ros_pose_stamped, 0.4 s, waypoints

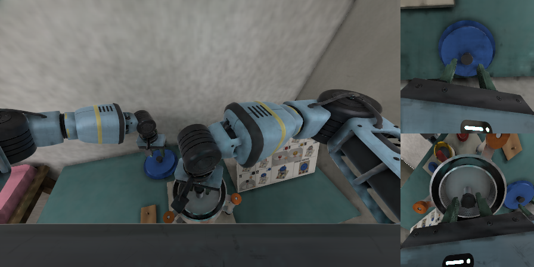R 294 2 224, 1 -1 -100, 22 98 0, 40. L 505 208 93, 0 0 -100, 2 100 0, 47. Base. Camera 143 0 637, 67 0 -74, 0 -100 0
right_pose: {position: {x: 0.2941, y: 0.0021, z: 0.2244}, orientation: {x: 0.109, y: 0.994, z: -0.003, w: 0.004}}
right_gripper: {position: 0.0396}
left_pose: {position: {x: 0.5054, y: 0.2081, z: 0.0927}, orientation: {x: -0.009, y: -1.000, z: -0.002, w: 0.001}}
left_gripper: {position: 0.0471}
base: {forward: 0.0000, left: 0.0000, turn_left: 0.000}

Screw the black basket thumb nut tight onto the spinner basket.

right_pose: {position: {x: 0.2938, y: 0.0024, z: 0.2246}, orientation: {x: -0.322, y: 0.947, z: -0.001, w: 0.005}}
left_pose: {position: {x: 0.5056, y: 0.2078, z: 0.0928}, orientation: {x: -0.013, y: -1.000, z: 0.000, w: -0.002}}
base: {forward: -0.0008, left: -0.0002, turn_left: 0.000}
